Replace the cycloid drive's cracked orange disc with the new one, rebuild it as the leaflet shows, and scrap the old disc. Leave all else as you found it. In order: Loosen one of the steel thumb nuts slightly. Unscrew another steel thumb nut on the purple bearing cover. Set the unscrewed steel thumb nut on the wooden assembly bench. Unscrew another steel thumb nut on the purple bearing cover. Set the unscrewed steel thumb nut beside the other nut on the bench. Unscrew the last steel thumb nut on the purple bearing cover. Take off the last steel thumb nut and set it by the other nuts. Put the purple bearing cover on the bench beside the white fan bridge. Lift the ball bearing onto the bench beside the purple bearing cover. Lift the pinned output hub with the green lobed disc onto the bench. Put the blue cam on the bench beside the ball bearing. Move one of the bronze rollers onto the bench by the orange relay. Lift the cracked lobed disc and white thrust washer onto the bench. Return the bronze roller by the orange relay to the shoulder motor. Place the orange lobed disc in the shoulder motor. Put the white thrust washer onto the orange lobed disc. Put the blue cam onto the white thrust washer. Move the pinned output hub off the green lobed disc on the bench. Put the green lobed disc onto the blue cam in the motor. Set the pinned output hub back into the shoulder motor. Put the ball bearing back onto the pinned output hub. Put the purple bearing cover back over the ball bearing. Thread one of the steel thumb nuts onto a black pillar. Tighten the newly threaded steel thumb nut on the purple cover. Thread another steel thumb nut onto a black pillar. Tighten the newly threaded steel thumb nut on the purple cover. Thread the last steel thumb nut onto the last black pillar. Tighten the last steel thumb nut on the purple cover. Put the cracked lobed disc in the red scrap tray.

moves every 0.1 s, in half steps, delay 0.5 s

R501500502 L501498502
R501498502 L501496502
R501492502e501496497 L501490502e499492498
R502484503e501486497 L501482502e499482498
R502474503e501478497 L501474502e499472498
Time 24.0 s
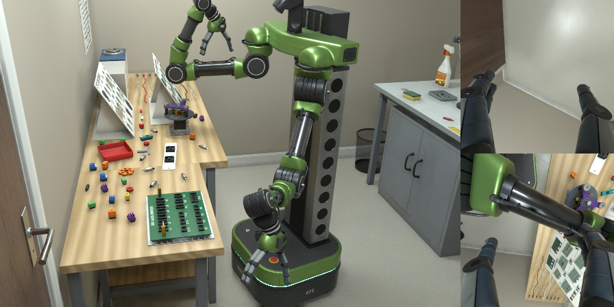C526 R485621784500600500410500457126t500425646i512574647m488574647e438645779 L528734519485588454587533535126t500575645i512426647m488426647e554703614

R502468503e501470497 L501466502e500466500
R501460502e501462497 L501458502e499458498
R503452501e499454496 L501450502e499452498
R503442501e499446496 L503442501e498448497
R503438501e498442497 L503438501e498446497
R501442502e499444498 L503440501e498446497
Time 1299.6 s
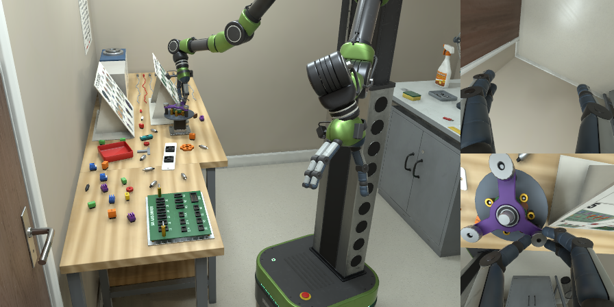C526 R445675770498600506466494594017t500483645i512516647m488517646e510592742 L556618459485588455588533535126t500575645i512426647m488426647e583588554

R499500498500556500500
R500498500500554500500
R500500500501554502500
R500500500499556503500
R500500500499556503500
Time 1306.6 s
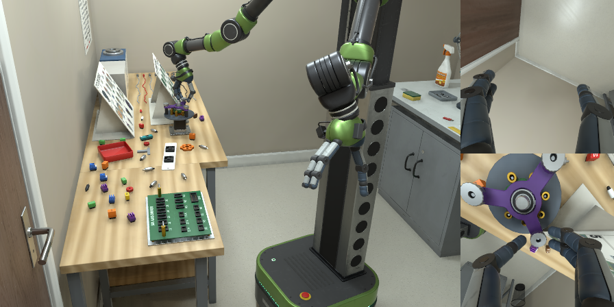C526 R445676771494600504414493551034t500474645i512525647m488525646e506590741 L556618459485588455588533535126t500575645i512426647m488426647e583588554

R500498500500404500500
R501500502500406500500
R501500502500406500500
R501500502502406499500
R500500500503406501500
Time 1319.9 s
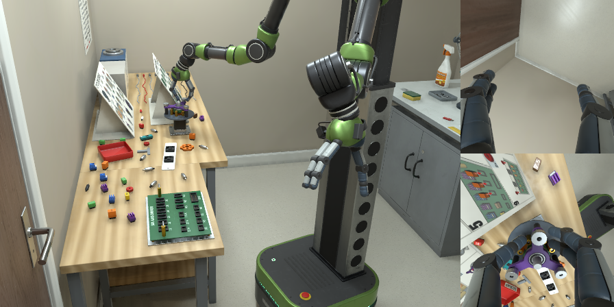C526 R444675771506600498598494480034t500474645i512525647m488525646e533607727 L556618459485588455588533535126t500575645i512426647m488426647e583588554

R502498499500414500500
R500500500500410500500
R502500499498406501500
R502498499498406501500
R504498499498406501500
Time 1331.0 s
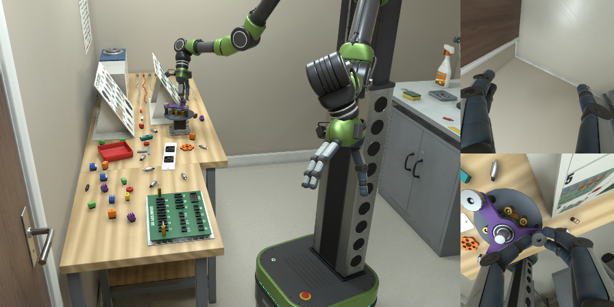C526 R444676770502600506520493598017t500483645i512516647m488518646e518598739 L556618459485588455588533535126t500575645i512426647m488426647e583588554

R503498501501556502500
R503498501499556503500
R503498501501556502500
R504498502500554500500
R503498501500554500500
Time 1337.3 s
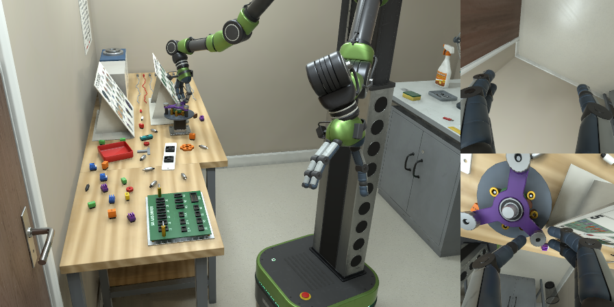C526 R445676771496600505438493578034t500474645i512525647m488525646e508590742 L556618459485588455588533535126t500575645i512426647m488426647e583588554

R501498502502406499500
R503498501500404500500
R501498502500404500500
R501500502500406500500
R499500503500406500500
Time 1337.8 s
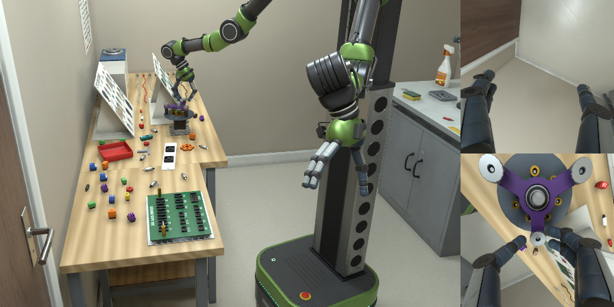C526 R445676771493600501402493517034t500474645i512525647m488525646e505590739 L556618459485588455588533535126t500575645i512426647m488426647e583588554

R501498502501406502500
R501498502501406502500
R501498502503406501500
R501500502503406501500
R501500502500406500500
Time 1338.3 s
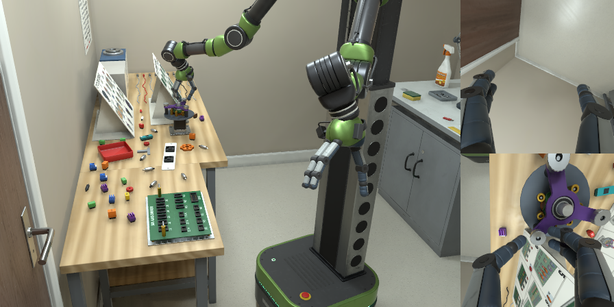C526 R445676772494600496416493446034t500474645i512525647m488525646e510595733 L556618459485588455588533535126t500575645i512426647m488426647e583588554

R500500500500406500500
R500498500500406500500
R502500499501408502500
R501498502499414503500
R501498502499426503500
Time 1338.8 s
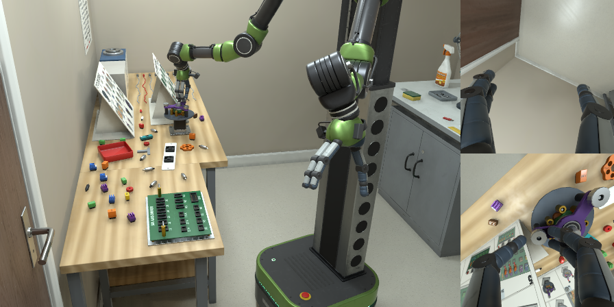C526 R445676772498600494474493404034t500474645i512525647m488525646e520602728 L556618459485588455588533535126t500575645i512426647m488426647e583588554

R500498500501438502500
R500500500501454502500
R503500501500468500500
hold
hold
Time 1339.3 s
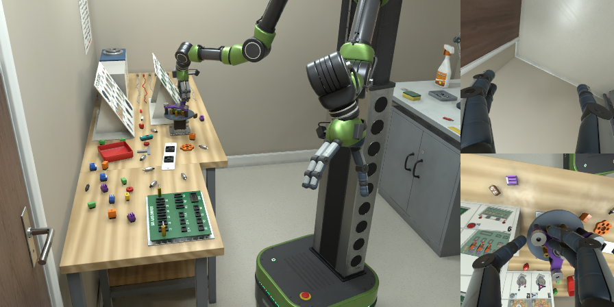C526 R444676772503600494544493411034t500474645i512525647m488525646e529606726 L556618459485588455588533535126t500575645i512426647m488426647e583588554

hold
hold
Rt500504500i500495500m500496500
hold
Rt500504500i500495500m500496500
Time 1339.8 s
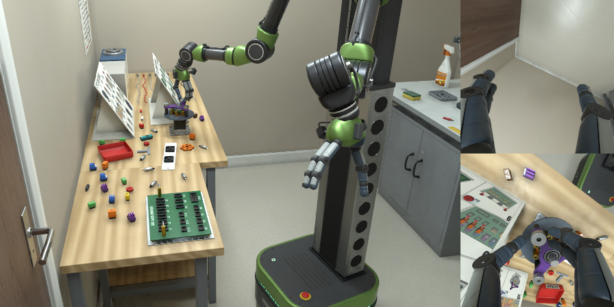C526 R444676771505600496572493431034t500474645i512525647m488525646e532607726 L556618459485588455588533535126t500575645i512426647m488426647e583588554

Rt500504500i500495500m500496500
Rt500504500i500495500m500496500
Rt500504500i500495500m500496500
Rt500504500i500499500m500496500
Rt500499500i500500499m500495500
Rt500503499i500496499m500498499
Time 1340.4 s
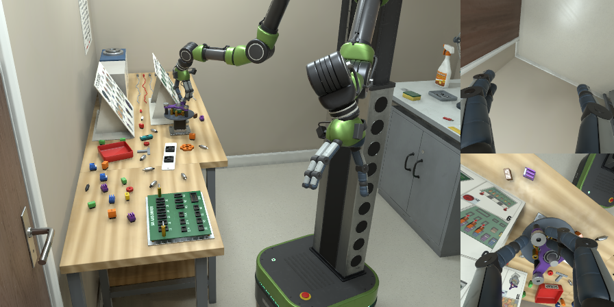C526 R444676771505600496572493431026t500478645i512520647m488521646e532607726 L556618459485588455588533535126t500575645i512426647m488426647e583588554

Rt500507497i500492498m500496498
Rt500508497m500496498
Rm500495499
hold
Rm500495498
R501500502500502500500
R501500502500508500500
R501500502500520500500
R501500502500532500500
R501500502500544500500
R502500503500550500500
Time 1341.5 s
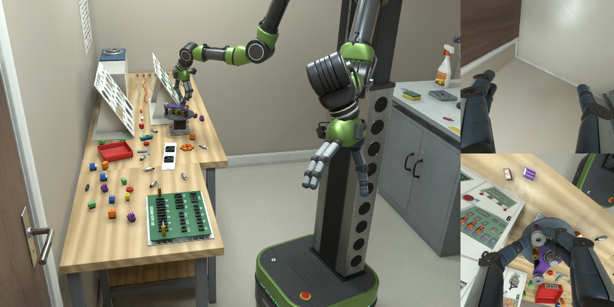C526 R444676771505600495572493431018t500482645i512517647m488517646e532607726 L556618459485588455588533535126t500575645i512426647m488426647e583588554

R502500503500554500500t500507498i500492497m500494498
R502498503500554500500t500508497m500493498
R501498502500556500500t500509497i500491497m500492498
R501498502500556500500
R501498502500556500500
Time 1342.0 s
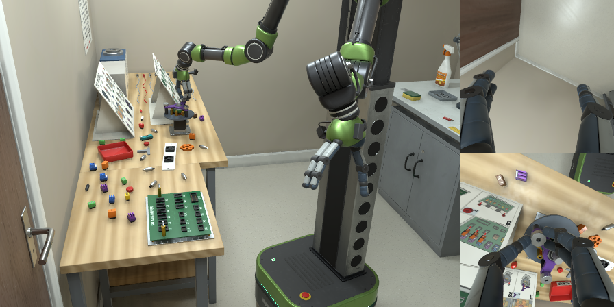C526 R444676771504600494556493417017t500482645i512517647m488517646e531606726 L556618459485588455588533535126t500575645i512426647m488426647e583588554

R502498503500554500500
R502498503500554500500
R501500502500554500500
R501500502500556500500
R501500502500556500500
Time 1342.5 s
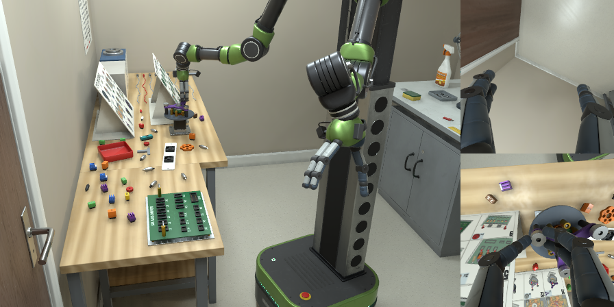C526 R445676772501600493516493402017t500483645i512516647m488517646e527605726 L556618459485588455588533535126t500575645i512426647m488426647e583588554

R501498502500556500500
R501498502500554500500
R503498501499554498500
R504498502499554498500
R504498502499556498500
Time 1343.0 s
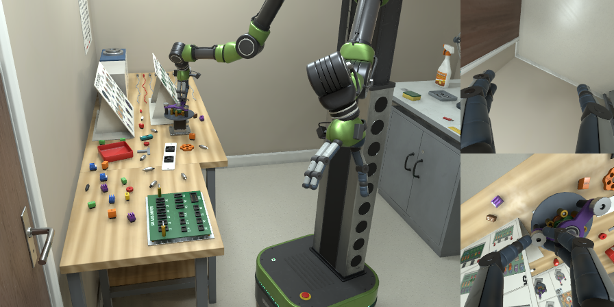C526 R445676772498600494474493404017t500483644i512517647m488517646e521602727 L556618459485588455588533535126t500575645i512426647m488426647e583588554

R504498502500556500500
R501498502500556500500
R501498502500554500500
R501498502499554498500
R504498502498556501500
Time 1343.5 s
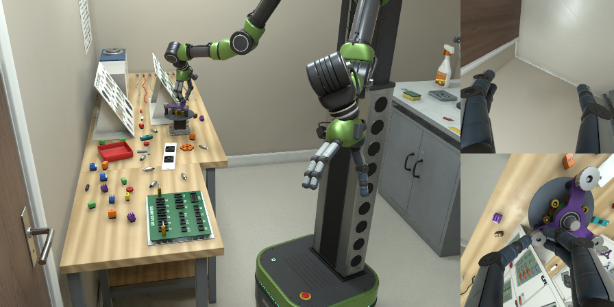C526 R445676771496600495437493423017t500483645i512517647m488517646e515599730 L556618459485588455588533535126t500575645i512426647m488426647e583588554

R504498502498556501500
R503498501498556501500
R503498501499556498500
R503498501497556499500
R503500501498554501500
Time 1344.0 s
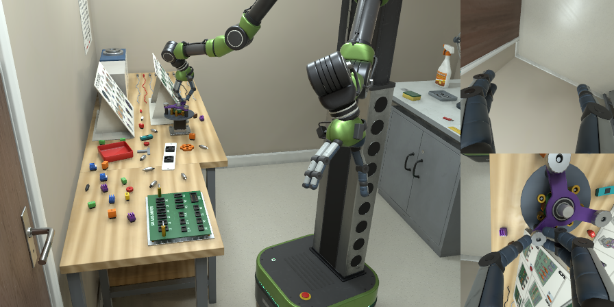C526 R445676771494600498410494456017t500483645i512516647m488516646e510595733 L556618459485588455588533535126t500575645i512426647m488426647e583588554

R503500501498554501500
R503500501500556500500
R502498499498556501500
R503500501498556501500
R503500501498556501500
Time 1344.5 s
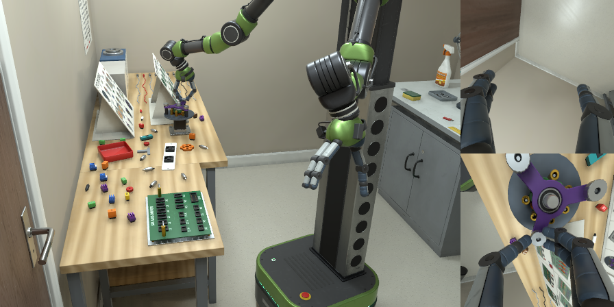C526 R445676771494600500400494498017t500483645i512516647m488516646e506591737 L556618459485588455588533535126t500575645i512426647m488426647e583588554

R503498501498556501500
R503498501498554501500
R503500501498554501500
R503500501498556501500
R502500499498556501500
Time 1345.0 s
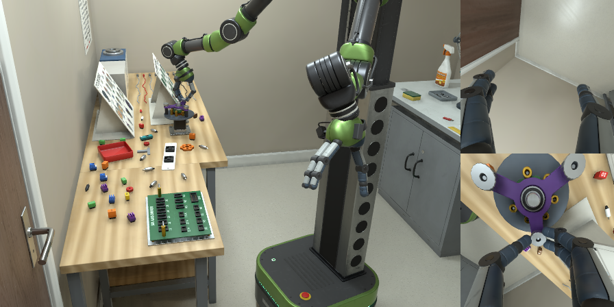C526 R445676771494600503408493539017t500483645i512516647m488516646e505589740 L556618459485588455588533535126t500575645i512426647m488426647e583588554

R502500499498556501500
R502500499498554501500
R501500502500554500500
R501498502500556500500
R500498500498556501500
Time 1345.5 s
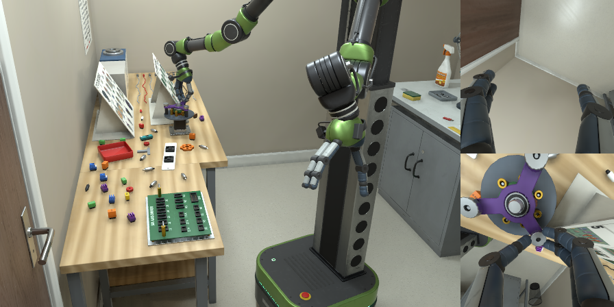C526 R445676771496600506433493574017t500483645i512516647m488516646e507590741 L556618459485588455588533535126t500575645i512426647m488426647e583588554

R502498499498556501500
R500500500498554501500
R500500500501554502500t500505499i500494498m500495498
R500500500501554502500
R502500499501556502500t500507498i500493497
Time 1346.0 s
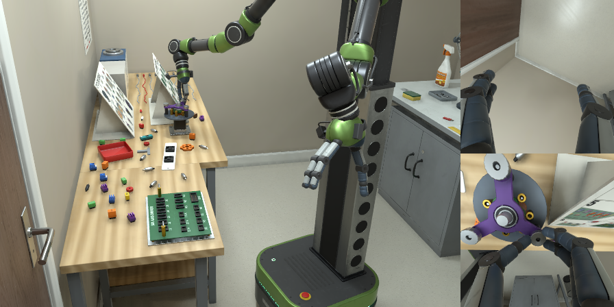C526 R445676771499600507470493595017t500483645i512516647m488516646e511592742 L556618459485588455588533535126t500575645i512426647m488426647e583588554

R500498500498556501500t500506498i500494498
R500498500498554501500
R500500500500554500500t500506498i500493498
R500500500501554502500
R500498500501554502500
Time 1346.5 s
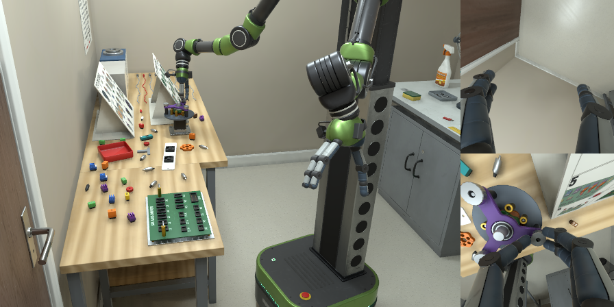C526 R445676771501600507512493599017t500482645i512516647m488516646e516596740 L556618459485588455588533535126t500575645i512426647m488426647e583588554

R501498502501554502500m500494497
R501498502500554500500t500507498i500492497m500493497
R500500500500556500500t500509497i500491497m500492497
R500500500500556500500t500505499i500493498m500495499
R500498500501554502500t500506498m500494498
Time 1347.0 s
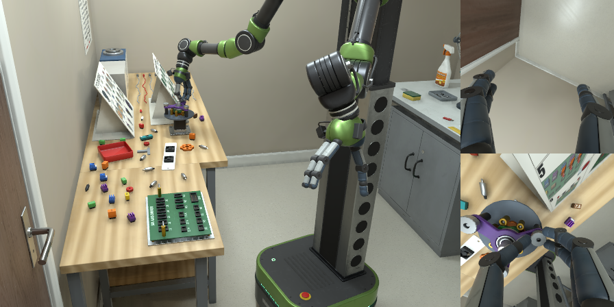C526 R444676771504600505552493585017t500482645i512516647m488517646e522600737 L556618459485588455588533535126t500575645i512426647m488426647e583588554

R501498502501554502500i500492497m500493497
R501500502501554502500t500508497i500491497m500492497
R501500502500554500500
R501498502500554500500i500492497m500493498
R501498502500554500500i500491496m500492497
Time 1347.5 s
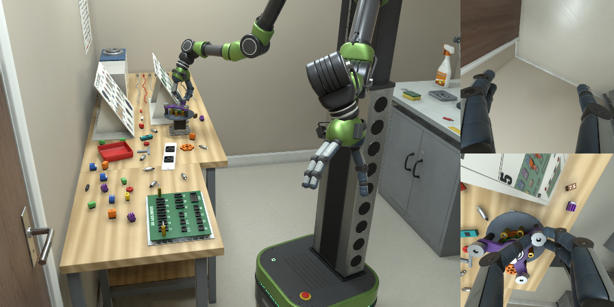C526 R444676771506600503583493555017t500483645i512516647m488517646e527603734 L556618459485588455588533535126t500575645i512426647m488426647e583588554

R501498502501554502500
R499498503501550502500i500491497
R499498503500544500500t500507498i500492498m500493498
R501498502500532500500i500491497
R501498502502520499500t500508497m500492497
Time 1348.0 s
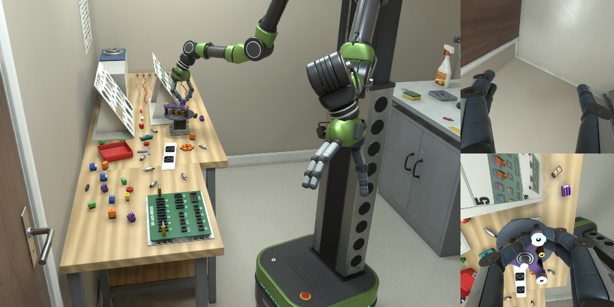C526 R444676771507600500598493516017t500483645i512516647m488516646e531606730 L556618459485588455588533535126t500575645i512426647m488426647e583588554

R501498502502510499500
Rt500507498i500492498m500493498
Rt500505499i500493498m500494498
Rm500495498
hold
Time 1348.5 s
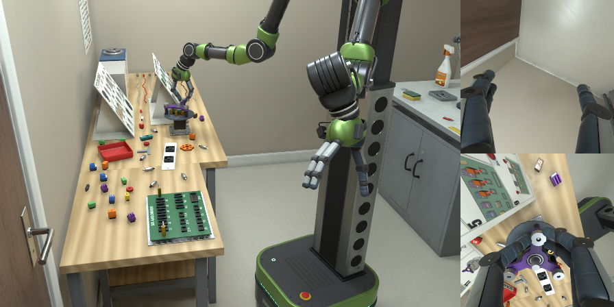C526 R444676771506600498598494483017t500483645i512516647m488517646e533607728 L556618459485588455588533535126t500575645i512426647m488426647e583588554

Rt500503499i500497499m500497499
Rt500500499i500500501m500500501
Rt500499500i500502500m500501500
Rt500497500i500503500m500502500
Rt500496500i500503499m500504499
Rt500494500i500507499m500507499
Rt500495500m500506500
Ri500504500
Rt500498500
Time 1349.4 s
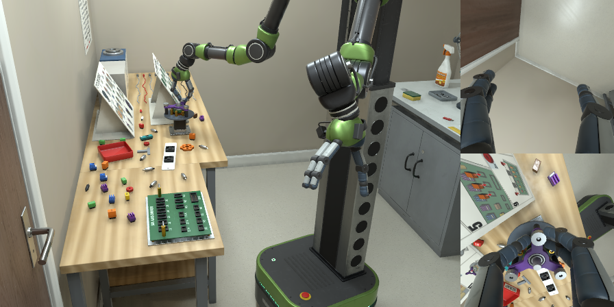C526 R444676771507600499598493480020t500481645i512518648m488518647e533607727 L556618459485588455588533535126t500575645i512426647m488426647e583588554

hold
hold
hold
hold
hold
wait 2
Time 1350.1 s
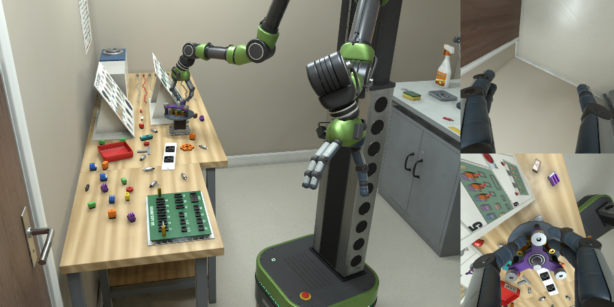C526 R444676771507600499598493480034t500474645i512525647m488525646e533607727 L556618459485588455588533535126t500575645i512426647m488426647e583588554

hold
R500500500500492500500
R500500500500484500500
R501498502500470500500
R503498501498456501500
R504500499498440501500
R504500499498428501500
R502500499500418500500
R500498500500412500500
R502500499500408500500
R503498501498408501500
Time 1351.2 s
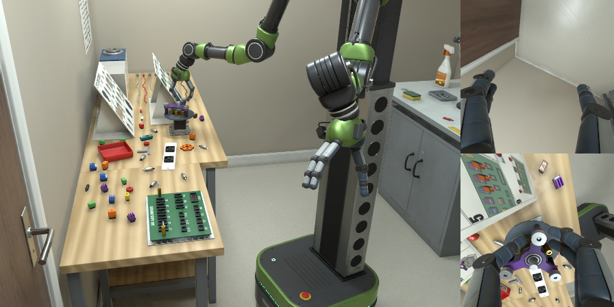C526 R444676771507600500600493496034t500474645i512525647m488525646e532606728 L556618459485588455588533535126t500575645i512426647m488426647e583588554

R504498499498408501500
R504498499499408498500
R503498501499408498500
R503500501499408498500
R504500499500408500500
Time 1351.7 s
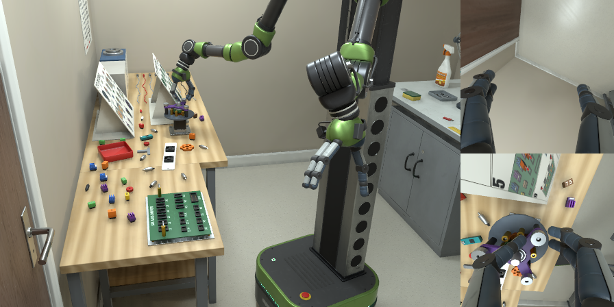C526 R444676771506600504583493556034t500474645i512525647m488525646e528604733 L556618459485588455588533535126t500575645i512426647m488426647e583588554

R504500499500408500500
R506500501499408498500
R504500502499408498500
R504500502499408498500
R504498502500408500500
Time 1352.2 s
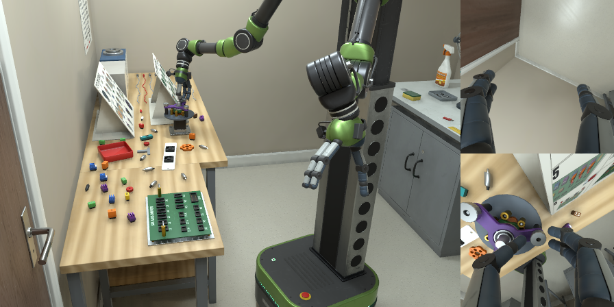C526 R445676771502600507526493596034t500474645i512525647m488525646e519598739 L556618459485588455588533535126t500575645i512426647m488426647e583588554

R506498501500408500500
R504496502500408500500
R503498501500408500500
R501496502500408500500
R501498502502408499500
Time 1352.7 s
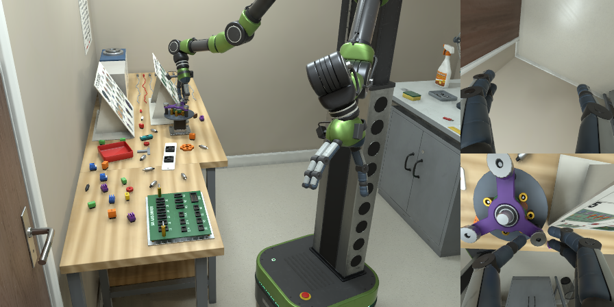C526 R445676771497600506456493589034t500474645i512525647m488525646e510592742 L556618459485588455588533535126t500575645i512426647m488426647e583588554

R501498502502408499500
R501498502502408499500
R502500503500408500500
R504500502500408500500
R502500503500408500500
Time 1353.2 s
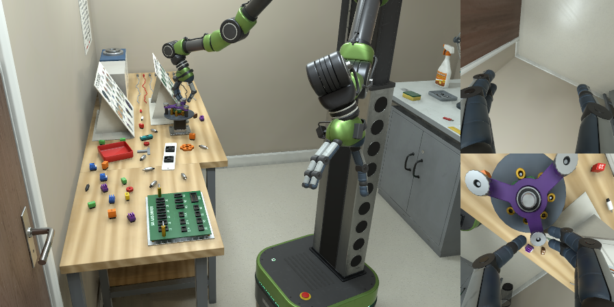C526 R445676771493600502408493538034t500474645i512525647m488525646e505589740 L556618459485588455588533535126t500575645i512426647m488426647e583588554

R501500502502408499500
R501500502502410499500
R499498503501412502500
R499498503501416502500
R500498500500426500500
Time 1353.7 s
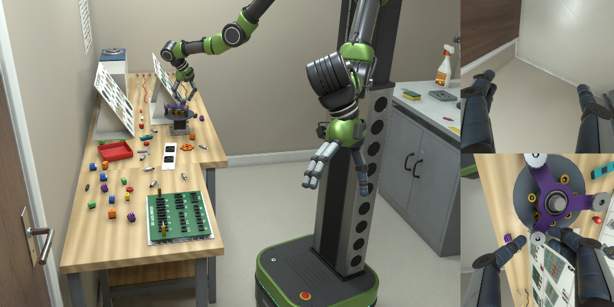C526 R445676772493600498406493468034t500474645i512525647m488525646e508593735 L556618459485588455588533535126t500575645i512426647m488426647e583588554

R503500501500440500500
R501500502500456500500
R501500502501470502500
R501498502501484502500
hold
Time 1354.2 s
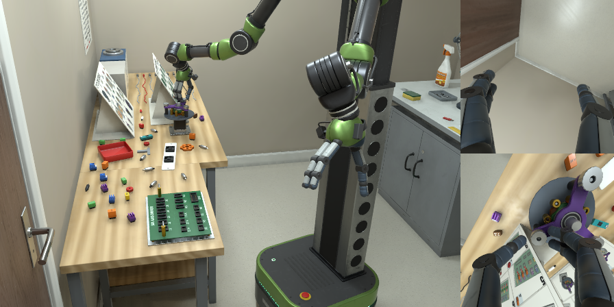C526 R445676772496600494448493415034t500474645i512525647m488525646e516599730 L556618459485588455588533535126t500575645i512426647m488426647e583588554

hold
hold
Rt500504500i500495500m500496500
hold
Rt500504500i500495500m500496500
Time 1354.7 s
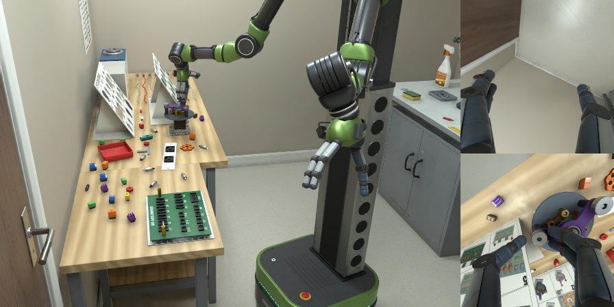C526 R445676772499600494480494402034t500474645i512525647m488525646e521602728 L556618459485588455588533535126t500575645i512426647m488426647e583588554

Rt500504500i500495500m500496500
Rt500504500i500495500m500496500
Rt500504500i500499499m500496500
Rt500504500i500500499m500496500
Rt500504500m500499500
Rt500502499i500496499m500498499
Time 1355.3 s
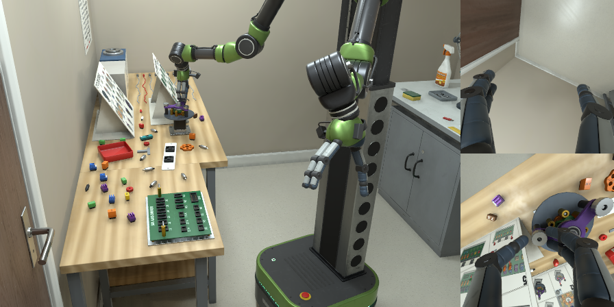C526 R445676772498600494480494402027t500478645i512521647m488522646e521602728 L556618459485588455588533535126t500575645i512426647m488426647e583588554

Rt500510496i500490497m500491497
Rt500517492i500484495m500485494
hold
Rt500512495i500489496m500489496
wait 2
R503500501500506500500
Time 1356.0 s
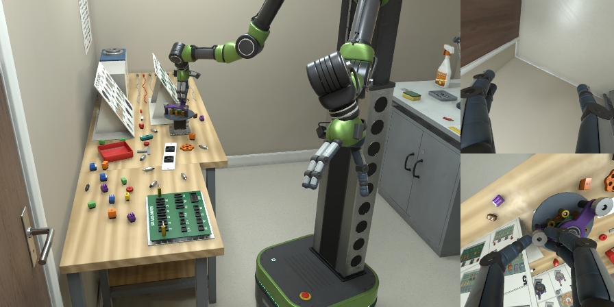C526 R445676772498600494480494402017t500484645i512518646m488518646e521602727 L556618459485588455588533535126t500575645i512426647m488426647e583588554

R503500501500514500500
R503500501500528500500
R503500501500538500500
R504500499500548500500
R504500499500552500500
R504500499500554500500
R504498499500554500500
R503498501499554498500
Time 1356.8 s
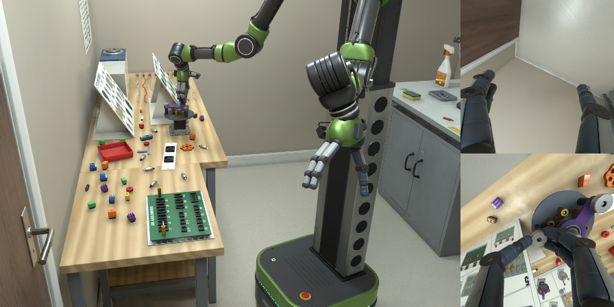C526 R445676772498600494472494404016t500484644i512518646m488517646e520602728 L556618459485588455588533535126t500575645i512426647m488426647e583588554

R502498499499556498500
R502498499498556501500
R502498499500556500500
R502498499500554500500t500514494i500488496m500488496
R502498499500554500500t500516493i500487495m500486495
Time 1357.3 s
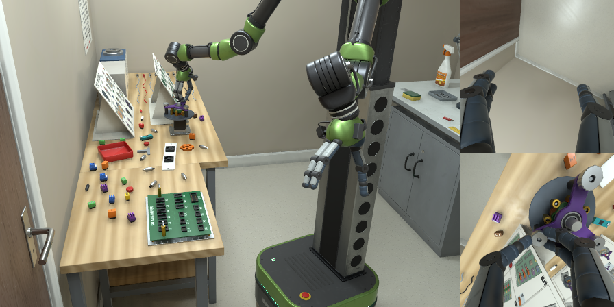C526 R445676772495600496438494422016t500484644i512518646m488517646e515599730 L556618459485588455588533535126t500575645i512426647m488426647e583588554

R502498499498554501500t500515494i500488496m500488496
R502498499498554501500t500516493i500487495m500487495
R502498499500554500500t500518492i500485495m500485494
R502498499500554500500
R502498499500556500500
